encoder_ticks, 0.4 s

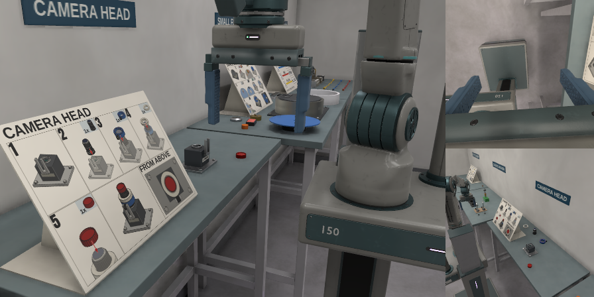R joints 21 -2 -7 116 0 66 -28, 374 -169 297, 0 0 -100, 0 -100 0, 110. Torso joints 555. Base. Camera 853 -31 409, -89 -34 -30, -36 93 1
2282,2021,1964,3370,2044,2801,1732,110,555,0,0,2048

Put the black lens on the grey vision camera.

2283,2021,1963,3370,2044,2801,1729,110,555,7,0,1989
